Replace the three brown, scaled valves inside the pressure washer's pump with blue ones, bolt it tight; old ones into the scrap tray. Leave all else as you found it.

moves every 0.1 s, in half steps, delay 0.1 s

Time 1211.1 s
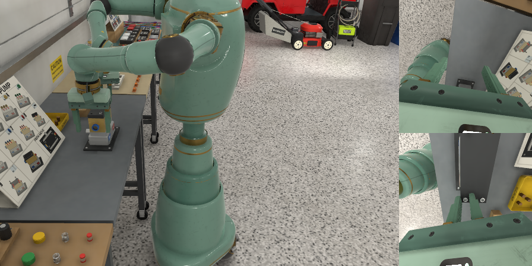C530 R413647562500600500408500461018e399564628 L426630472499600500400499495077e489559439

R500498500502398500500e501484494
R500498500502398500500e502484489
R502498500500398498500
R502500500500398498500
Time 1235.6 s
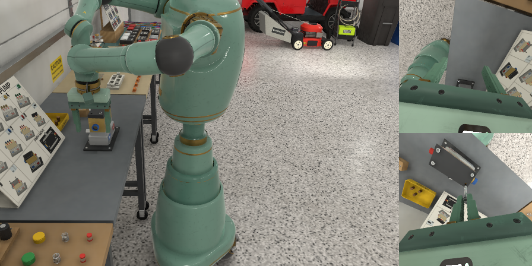C530 R404624534501600501575500434009e407548603 L426630472499600500400499495077e489560439

R500500500
hold
hold
R502502502
R505506503
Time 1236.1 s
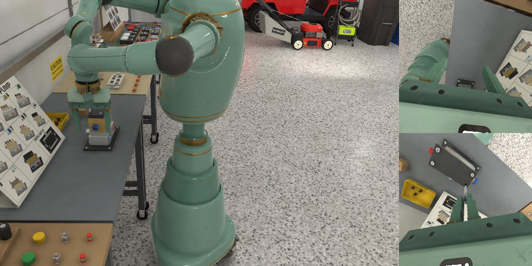C530 R404624534501600501575500434009e407549603 L426630472499600500400499495077e489560439

R505508503
R502506502
R500504502
R500504500
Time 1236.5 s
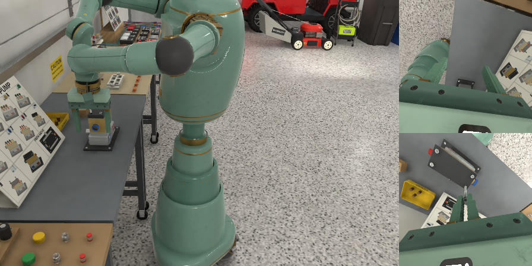C530 R405626535501600501575500434009e407549603 L426630472499600500400499495077e489560439

hold
hold
hold
R502498502
hold
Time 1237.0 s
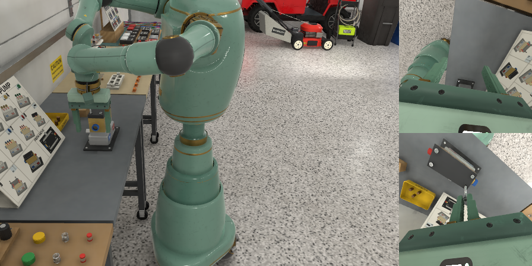C530 R405627535501600501575500434009e407550603 L426630472499600500400499495077e489560439

R502498502
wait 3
R500502502
R500504502
R502504500
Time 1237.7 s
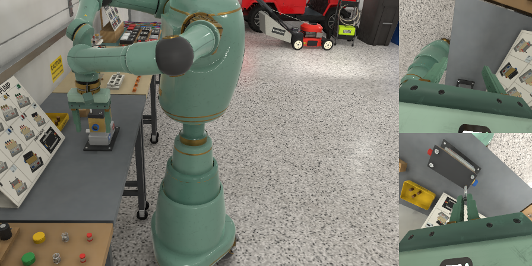C530 R405627535501600501575500434009e406550604 L426630472499600500400499495077e489560439

R502504500
hold
R502502500
R502504500
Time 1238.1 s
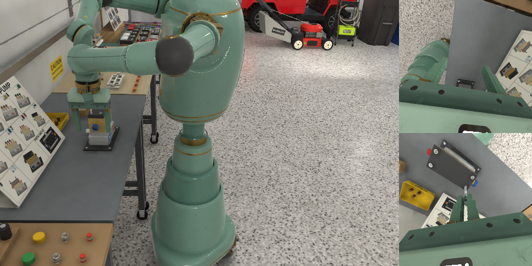C530 R405628535501600501575500434009e406550603 L426630472499600500400499495077e489560439

R502504502
R500506502
R500510502
R500512500
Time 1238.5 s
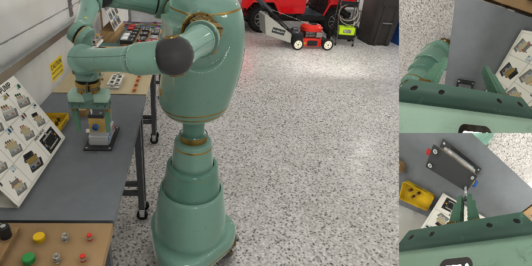C530 R405629535501600501575500434009e406551603 L426630472499600500400499495077e489560439

R500510500
R500510500
R502510502
R502510502
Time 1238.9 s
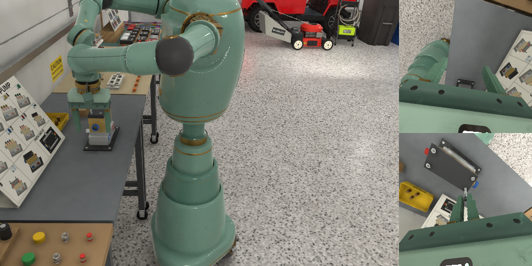C530 R405631535501600501575500434009e406553603 L426630472499600500400499495077e489560439

R500510502
R500510500
R500508500
R500508500
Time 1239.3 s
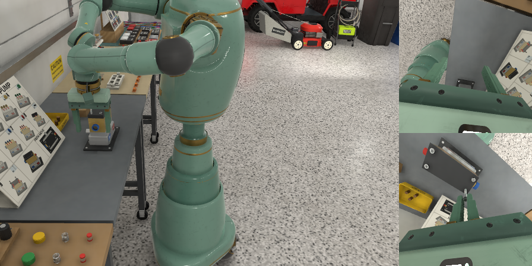C530 R405634535501600501575500434009e406554603 L426630472499600500400499495077e489560439

R500510500
R500512502
R500510502
R502510500
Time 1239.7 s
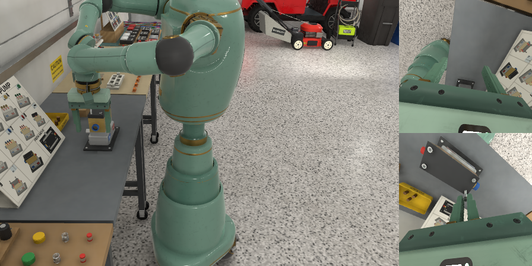C530 R405636535501600501575500434009e406556602 L426630472499600500400499495077e489560439

R502510500
R502510500
R500510500
R500510502
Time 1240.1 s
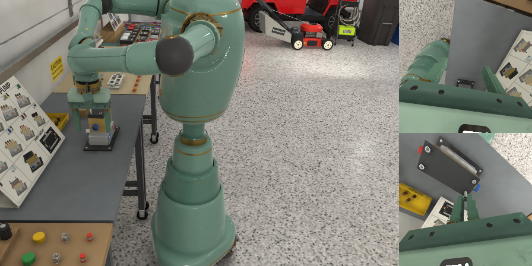C530 R405639535501600501575500434009e406557602 L426630472499600500400499495077e489560439

R500510502
R500510500
R502510500
R502510500
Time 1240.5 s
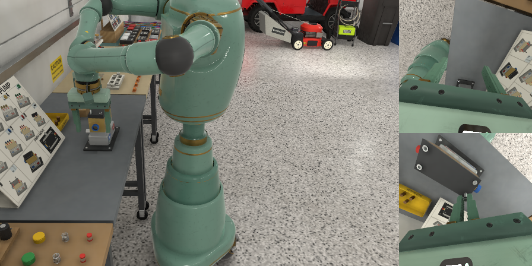C530 R405641535501600501575500434009e406559602 L426630472499600500400499495077e489560439

R500510500
R500510502
R500510502
R500510502
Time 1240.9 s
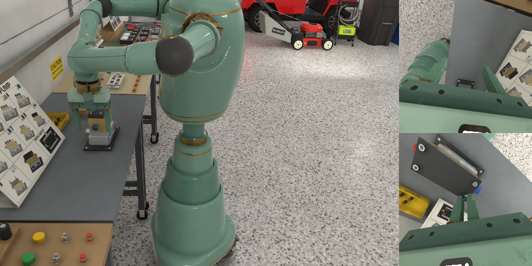C530 R405644535501600501575500434009e406560601 L426630472499600500400499495077e489560439

R502510502
R502508502
R502504502
R502498502
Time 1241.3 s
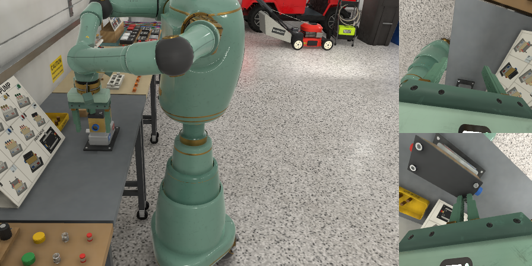C530 R405646535501600501575500434009e406561601 L426630472499600500400499495077e489560439

hold
hold
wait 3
R502498502500500500505
hold
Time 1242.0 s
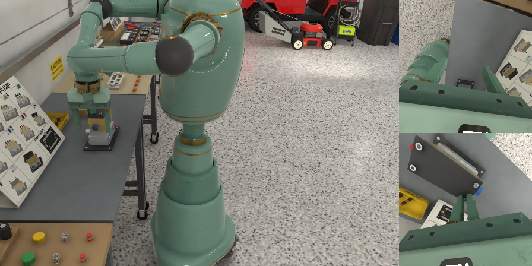C530 R405646535501600501575500434009e406561601 L426630472499600500400499495077e489560439

hold
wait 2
R502500502500510500500
R502500502500526500500
R502502502500544500500
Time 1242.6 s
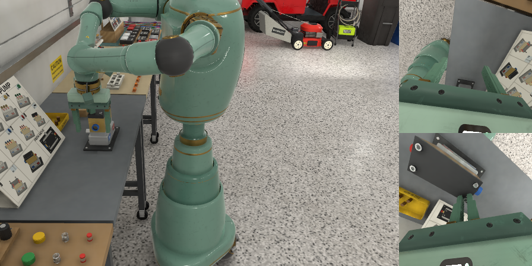C530 R405646535501600501573500432009e406561601 L426630472499600500400499495077e489560439

R502502502500564500500
R502502502500576500500
R500502502500580500500
R500502502500582500500
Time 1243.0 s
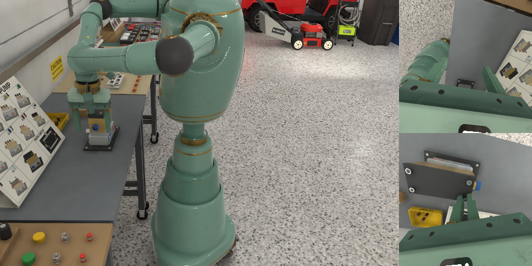C530 R405646535501600500537500407009e406562601 L426630472499600500400499495077e489560439

R500502502500582500500
R500500502500580500500
R500502502500580500500
R500502502500582500500
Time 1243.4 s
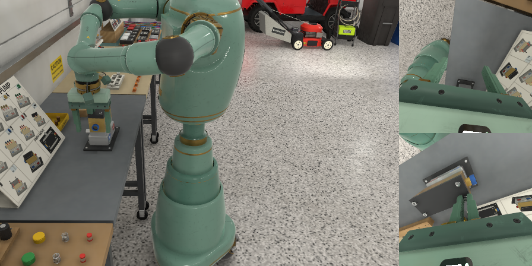C530 R405646535501600500477500403009e405564602 L426630472499600500400499495077e489560439

R500502502500582500500
R501500504500580500500
R501500504500580500500
R501502504502580500500
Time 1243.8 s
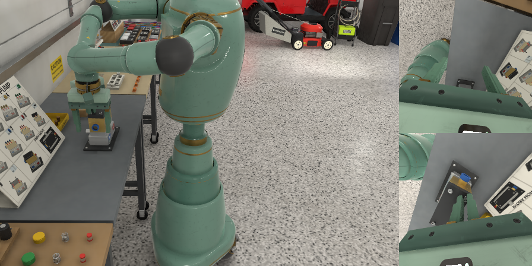C530 R405646534500600499425500434009e405565603 L426630472499600500400499495077e489560439

R503502504502582500500
R503502504500582500500
R503502504500580500500
R503502504500580498500
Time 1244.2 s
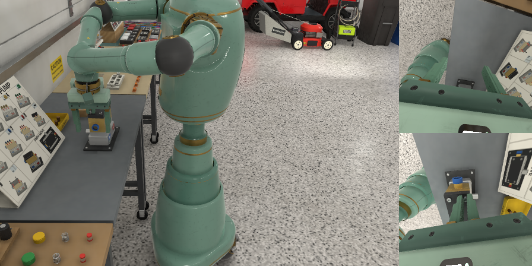C530 R405646534500600499401500489009e405567603 L426630472499600500400499495077e489560439

R503500504500580498500
R503502504502582500500
R503502504502582500500
R503500504502580500500
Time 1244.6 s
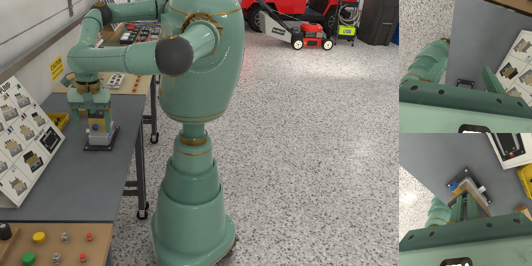C530 R405646534499600499412500548009e405569604 L426630472499600500400499495077e489560439

R503502504500580500500
R503502504500580500500
R505502503500580500500
R505500503502582498500
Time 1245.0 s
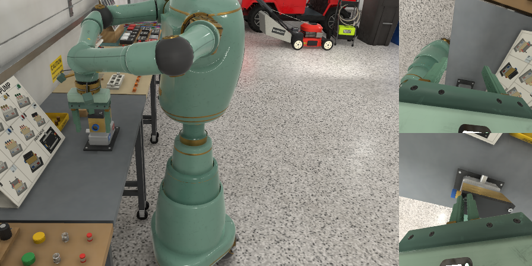C530 R405646534499600499455500589009e404572605 L426630472499600500400499495077e489560439

R505502503502582498500
R502502502500580498500
R502500502500580500500
R502500502502580500500
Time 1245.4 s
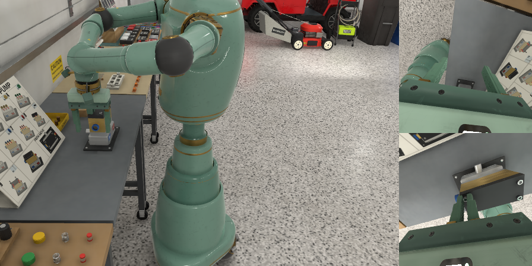C530 R405646534499600500515500599009e405575605 L426630472499600500400499495077e489560439

R502502502500582500500
R502502502500582500500
R502502502500580498500
R502500502500580498500
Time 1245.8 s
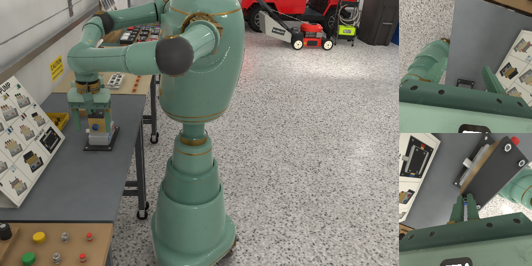C530 R405646535499600501569500572008e405578606 L426630472499600500400499495077e489560439

R502500502500580500500
R502502502500572500500
R502502502500554500500
R502502502500534498500
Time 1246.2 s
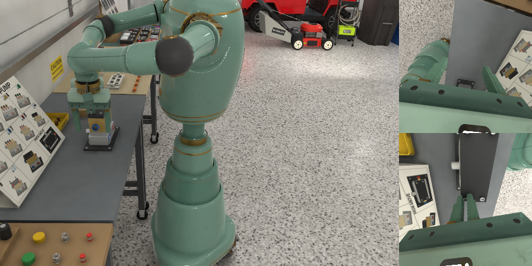C530 R405646535500600501597500522008e405582607 L426630472499600500400499495077e489560439

R502502502500516498500
hold
hold
R500498500500500500500
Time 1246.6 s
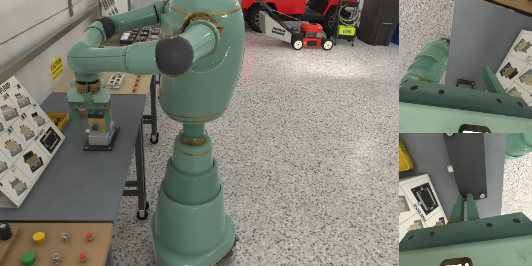C530 R405646535500600500600500506008e405583607 L426630472499600500400499495077e489560439

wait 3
R500500500500500500514
R500500500500500500509
hold
R502498502
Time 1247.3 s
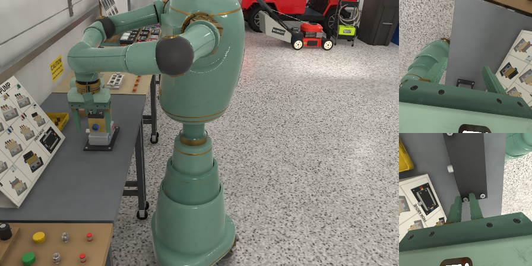C530 R405646535500600501600500506017e406583607 L426630472499600500400499495077e489560439

R502498502500498500500
R502500502500480500500
R502502502500458500500
R502502500500434500500
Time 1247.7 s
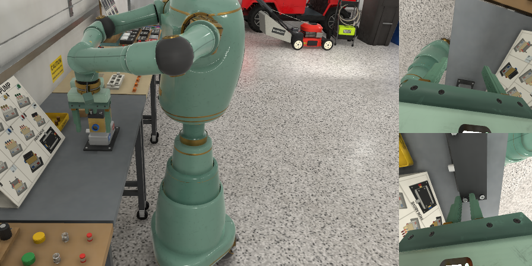C530 R405646535500600501599500517017e405582607 L426630472499600500400499495077e489560439

R500500500500412500500
R500498500500400500500
R500498500500398500500
R500498500500398500500
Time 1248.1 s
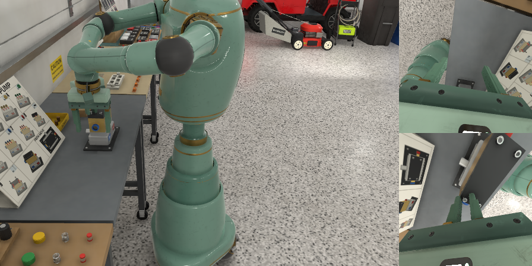C530 R405646535500600501567499575017e405579606 L426630472499600500400499495077e489560439

R500498502500396500500
R500498502498396500500
R500498500498398500500
R500500500500398500500
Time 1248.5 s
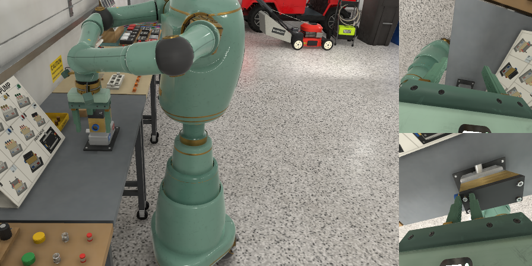C530 R405646535499600500494500600017e405574605 L426630472499600500400499495077e489560439

R500500500500398500500
R500500500500398500500
R502498502500398500500
R500498502500398500500
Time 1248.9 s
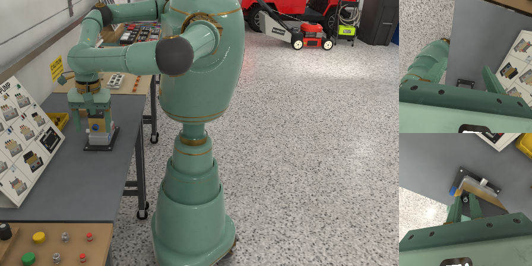C530 R405646535499600500425500567017e405570604 L426630472499600500400499495077e489560439

R500500500500396500500
R500498500500396498500
R500500502500398498500
R500498500498398500500
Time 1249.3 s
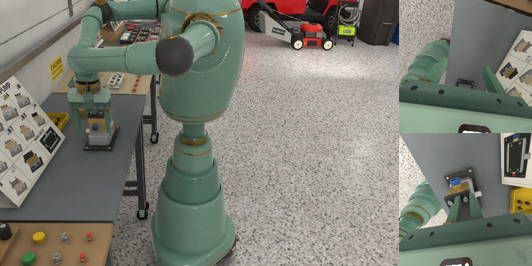C530 R405646535500600500400500494017e405567603 L426630472499600500400499495077e489560439

R502498500498398500500
R502498502500398500500
R502500502500398500500
R500500500500396500500
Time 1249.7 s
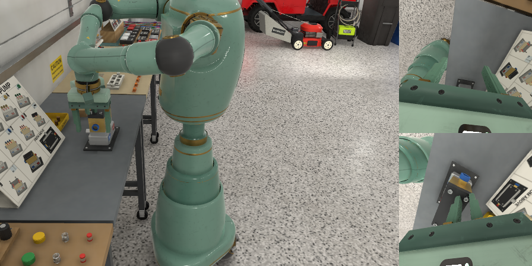C530 R405646535501600499433500425017e405564602 L426630472499600500400499495077e489560439

R500498500500396500500
R500498502500398500500
R500498502500398500500
R500498500500398500500
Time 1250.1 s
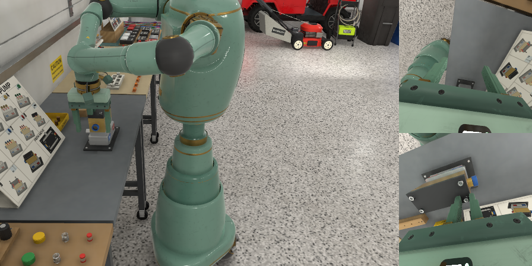C530 R405646535501600500506500400017e406562601 L426630472499600500400499495077e489560439

R500500500500400500500
R500500502500416500500
R502500502502436500500
R502498500500464500500
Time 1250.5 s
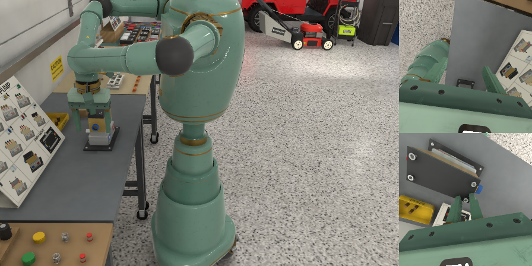C530 R405646535501600501568500427017e406560601 L426630472499600500400499495077e489560439

R500498500500488500500
hold
R500500500500500500500
hold
R502498500500500500489
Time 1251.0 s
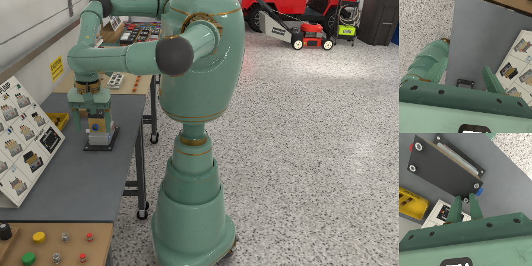C530 R405646535501600501575500434017e406560600 L426630472499600500400499495077e489560439

hold
hold
hold
R502500500500502500500
R500498500500518500500
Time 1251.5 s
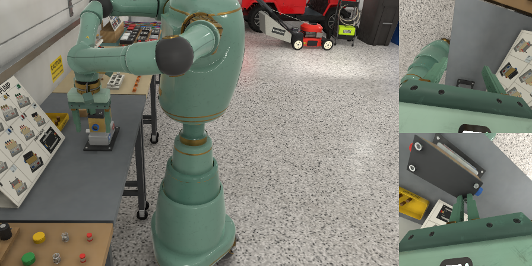C530 R405646535501600501575500434009e406560600 L426630472499600500400499495077e489560439

R500498500500540500500
R500498500500566500500
R500500500500590500500e497512505
R500500500500600500500e497514505
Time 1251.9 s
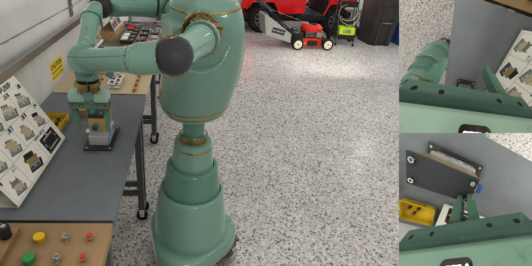C530 R405646535501600501553500415009e406561600 L426630472499600500400499495077e489560439

R500498500500602500500e497510505
R500498500500602500500
R500498500500602502500
R500498500500604502500
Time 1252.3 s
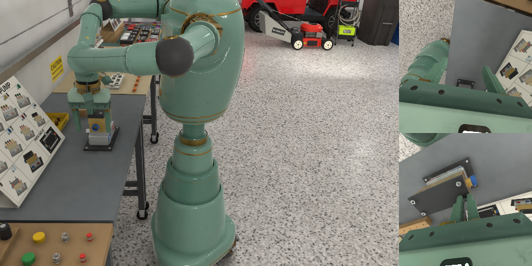C530 R405646535502600500479500402009e406563601 L426630472499600500400499495077e489560439

R500498500500604500500
R500498502500602500500
R502498502500602500500
R502498502500602500500
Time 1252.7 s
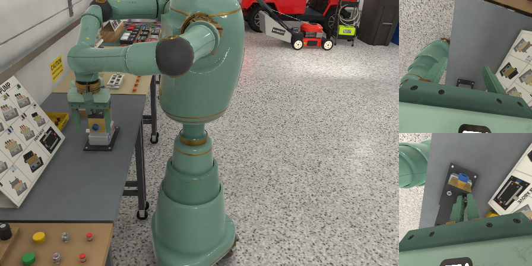C530 R405646534501600500416501446009e405565602 L426630472499600500400499495077e489560439

R502498502500602500500
R502498502500604500500
R502498502500604500500e499518506
R502498502500602500500e499520506
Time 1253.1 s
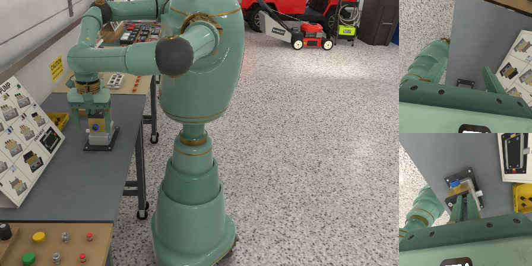C530 R405646534500600499402500522009e405567603 L426630472499600500400499495077e489560439

R502498502500602500500
R502498502502602500500
R502498502502602500500
R502498502500602500500
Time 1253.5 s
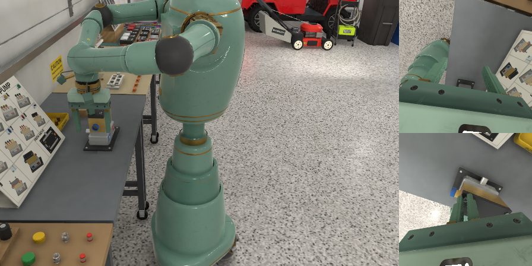C530 R405646534500600500446500584009e405571604 L426630472499600500400499495077e489560439

R502498500500602500500
R502498500500604500500
R502498500500604500500
R502500500500602500500
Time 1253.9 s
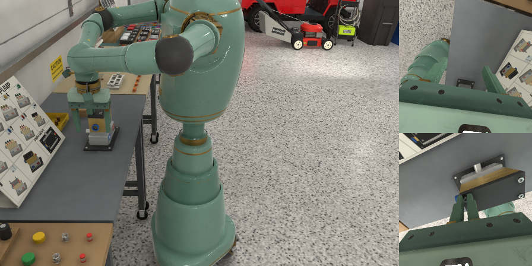C530 R405646535499600500522500598009e405574605 L426630472499600500400499495077e489560439

R502500500500602500500
R502500500500602500500
R502500500500600500500
R502500500500584500500
